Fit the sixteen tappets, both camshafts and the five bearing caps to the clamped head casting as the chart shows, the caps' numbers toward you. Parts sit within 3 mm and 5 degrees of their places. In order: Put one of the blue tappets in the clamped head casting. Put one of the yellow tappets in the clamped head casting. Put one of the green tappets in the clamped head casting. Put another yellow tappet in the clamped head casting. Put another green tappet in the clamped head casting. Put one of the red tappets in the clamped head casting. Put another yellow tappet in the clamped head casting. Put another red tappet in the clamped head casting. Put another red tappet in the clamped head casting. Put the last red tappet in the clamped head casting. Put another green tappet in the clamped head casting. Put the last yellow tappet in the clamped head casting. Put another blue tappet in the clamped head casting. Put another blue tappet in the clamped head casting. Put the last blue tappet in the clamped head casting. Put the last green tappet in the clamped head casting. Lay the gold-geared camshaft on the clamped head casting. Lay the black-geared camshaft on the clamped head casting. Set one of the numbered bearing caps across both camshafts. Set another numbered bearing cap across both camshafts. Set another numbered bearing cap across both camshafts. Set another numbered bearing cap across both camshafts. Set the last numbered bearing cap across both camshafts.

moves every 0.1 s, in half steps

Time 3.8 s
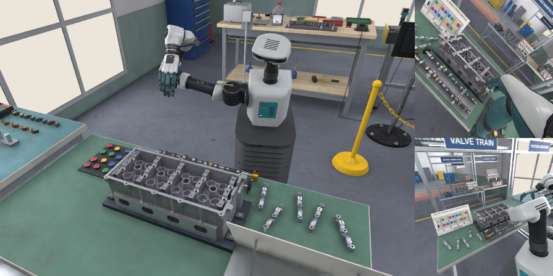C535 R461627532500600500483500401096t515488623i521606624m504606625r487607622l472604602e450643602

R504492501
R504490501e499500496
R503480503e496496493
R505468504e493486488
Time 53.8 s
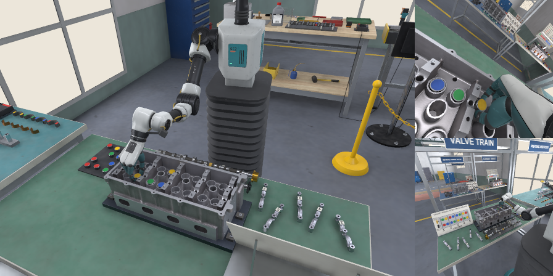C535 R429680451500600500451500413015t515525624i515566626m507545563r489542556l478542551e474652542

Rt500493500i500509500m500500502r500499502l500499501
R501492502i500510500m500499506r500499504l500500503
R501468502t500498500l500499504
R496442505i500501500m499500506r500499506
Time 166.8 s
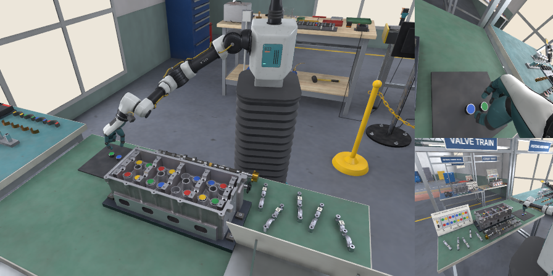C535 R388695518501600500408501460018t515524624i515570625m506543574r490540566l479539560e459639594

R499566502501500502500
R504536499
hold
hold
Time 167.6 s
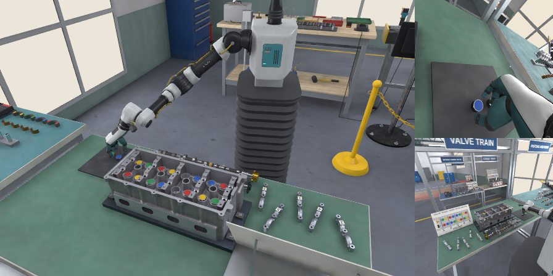C535 R387705518500600500408500460023t515520624i516573625m506543574r490540566l479539560e464646588

R502522501
R502512501
R502500501
hold
hold
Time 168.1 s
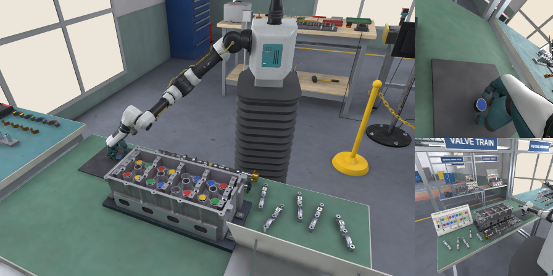C535 R387708518500600500408500460023t515520624i516573625m506543574r490540566l479539560e466648586

Rt500505500i499496500
hold
Rt500505500i500496500
Rt500504500i500495500
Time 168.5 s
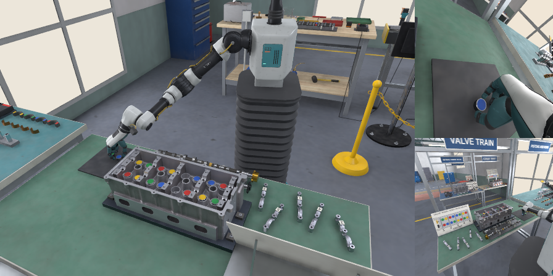C535 R387708518500600500408500460016t515525624i515570625m506543574r490540566l479539560e466648587

Rt500504500i500495500
Ri500495500
Rt500500499i500499500
Rt500507498i501492498m500500499r500500499l500500499
Rt501515496i502485495m500500497r500500497l500500497
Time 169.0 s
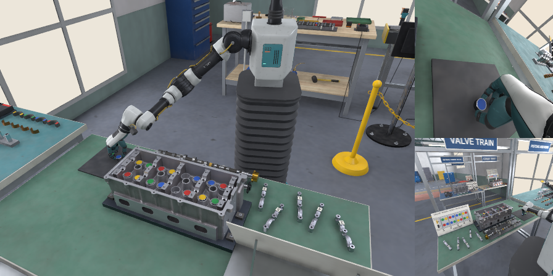C535 R387708518500600500408500460013t515527624i515566625m506543574r490540566l479539559e466648587

R502492501t502519495i503481494l501500497
R504466501m500500497r500500497
R504434501t502519494i503482494m500500497r500500497l501501498
R507402496500498500500m500500497l501501498
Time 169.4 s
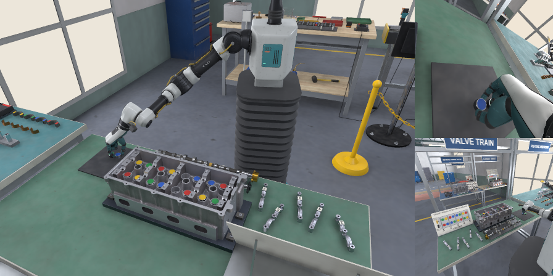C535 R387702518500600500408500460011t515528624i516565625m506543570r490540562l479539556e463645590

R513390489500494500500m500500497r500500497l500500498
R527388477500486500500t502518495m500500497l500500498
R541396464501480498500m500500497r500501497l500500498
R554406451501476498500
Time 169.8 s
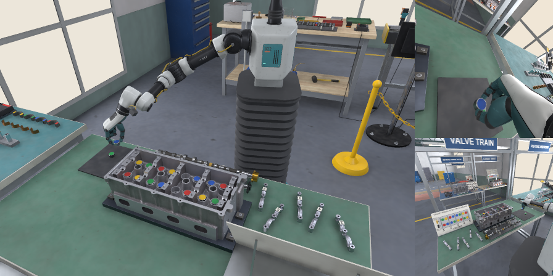C535 R392681513499600500412499452011t515528624i516565625m506543566r490541559l479540553e456632596

R561420438500474500500m500501497r500501498l500501498
R570436430500474500500
R576450424501474498500r499501498
R579460421501476498500
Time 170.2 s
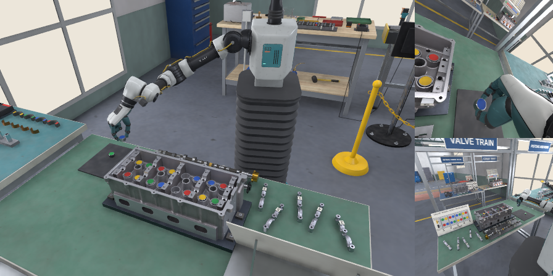C535 R406667499500600500423500437011t515528624i516565625m506544563r490542557l478541551e457636587

R581470419500476500500
R581480419500474500500
R582486417500474500500
R581490419500476500500
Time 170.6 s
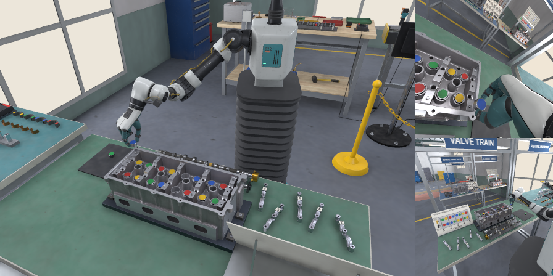C535 R422663482500600500435500424011t515528624i516565625m506544563r490542556l478541551e469646567

R581494419499476502500
R584496418499474502500
R583496420498474499500
R583496420498476499500
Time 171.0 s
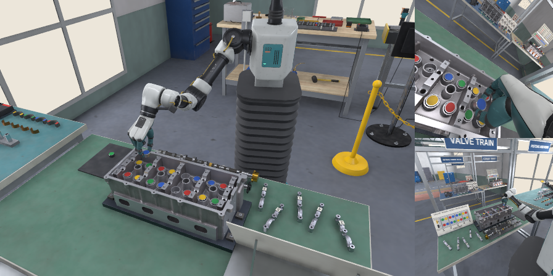C535 R439663464500600500451500413011t515528624i516565625m506544563r490542556l478541551e483649549

R581496421500476500500
R583498420500476500500
R581500419499480502500
R581508421498486501500
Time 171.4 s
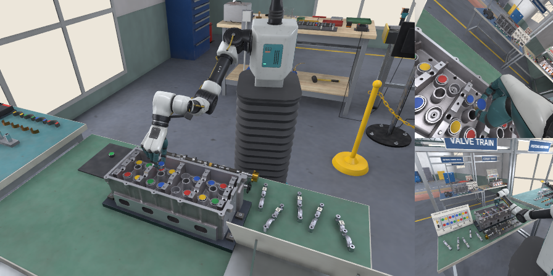C535 R455664446500600501465501406011t515528624i516565625m506544563r490542556l478541551e496645535

R575518428498490499500
R551536452
R528546475
R509532496
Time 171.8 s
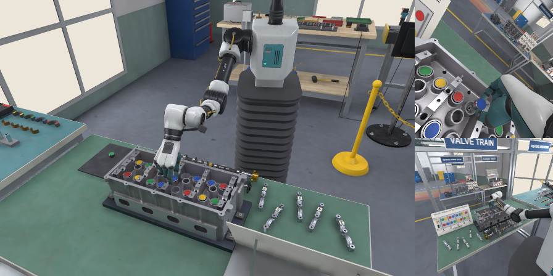C535 R466671435500600500470501405011t515528624i516565625m506544563r490542556l478541551e505642528

hold
R501496502
Rt503519494m500501499r500501500l500501500
hold
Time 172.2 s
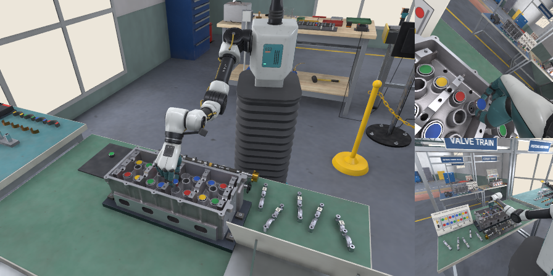C535 R466673435500600500470500405012t516528624i516565625m506545563r490542556l478541551e506643528

R501502502
R499512504
R499520504
R499520502
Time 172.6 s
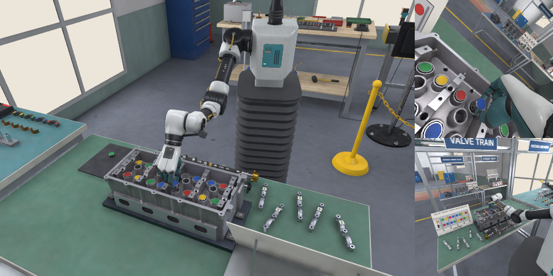C535 R466676435500600500470500405012t516528624i516565625m506545562r490543556l478542551e505644529

R502518501
R504514501
R503510503
R501506502
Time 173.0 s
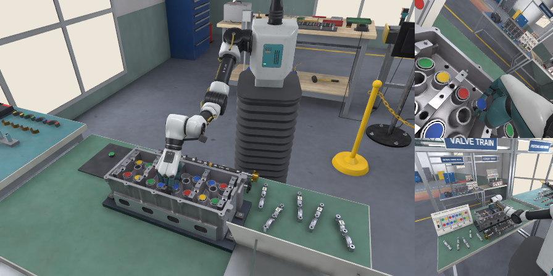C535 R466680435500600500470500405012t516528624i516565625m506545562r490543556l478542551e506645529

R501504502
hold
hold
Rt501510498i501491498
Rt500499500i500499500
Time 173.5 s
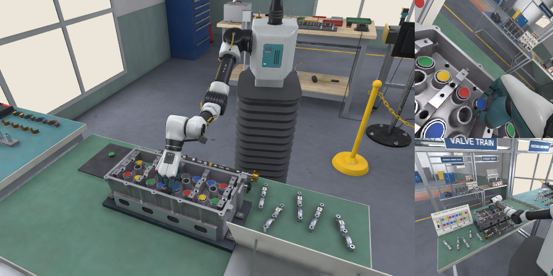C535 R466680435500600500470500405012t516528624i516565625m506545562r490543556l478542551e506645530

Rt500498500i500502500
Rt500496500i500504500
Rt500494500i500507500m500499503r500499502l500499501
R502492501t499494500i499508500m500498507r500498504l501498505
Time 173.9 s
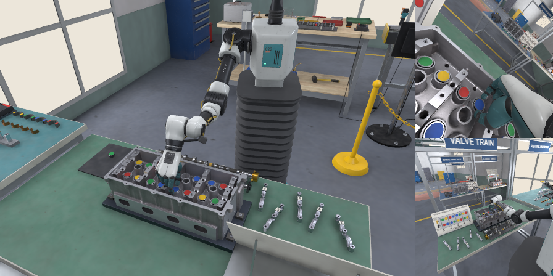C535 R466681435500600500470500405019t516523624i516570625m506545563r490542557l478542551e506645530

R503466503t499496500i499504500m500498507r500499503l500499503
R500436506t499499500m500499507r500499506l501498503
R481418522501502502500m500500505l501498503
R461420543501504502500r500499505
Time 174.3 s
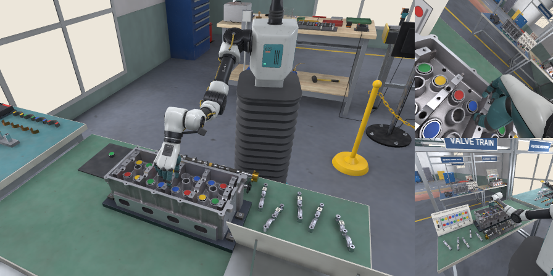C535 R464670437499600500469500405024t515520624i515574625m506543572r490540563l479539556e504643529

R440444564501508504500m500501502r500500502
R426472577503510505500r500500502l500500501
R421488581505512505500r500500501
R421494581504514507500l500501501
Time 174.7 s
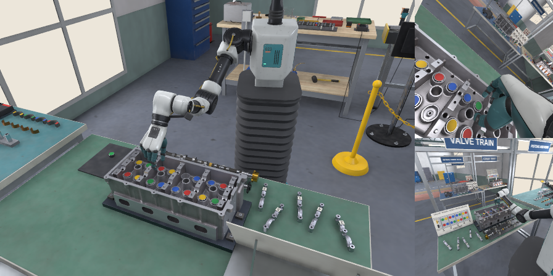C535 R449663451496600502463500407024t515520624i515574625m506544574r490540566l479538558e493647538

R423496580504516507500
R425496582504516507500l500501501
R423496582504514507500
R421496581504514507500
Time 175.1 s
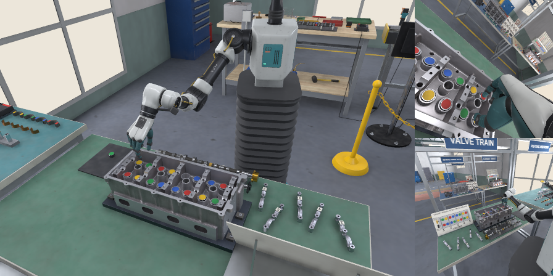C535 R433663468491599505453500412024t515520624i515574625m506544574r490540566l478539559e480649552

R421496581504514507500
R423498580504514507500
R421500581504516507500
R421502581504516507500
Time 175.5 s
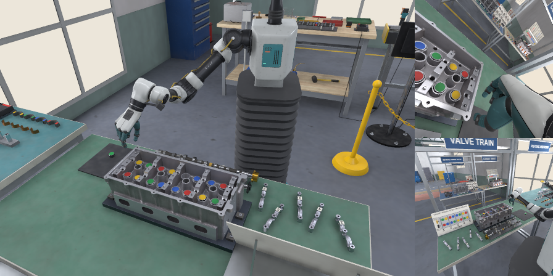C535 R416663485486599509443500418024t515520624i515574625m506544574r490540566l478539559e468645568

R421506581505514505500
R421512581505514505500
R424520578505516505500
R426528577504516507500
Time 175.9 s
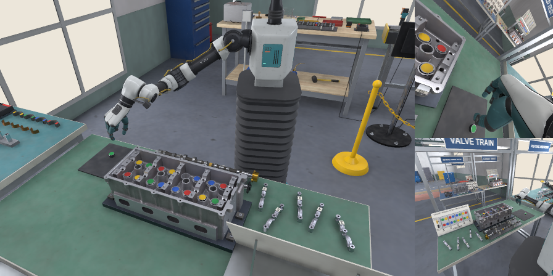C535 R399667502484598514435500424024t515520624i515574625m506544574r490540566l478539559e458637584

R427538575506514508500
R430548572507514506500
R438564564505514505500
R447576554505512505500
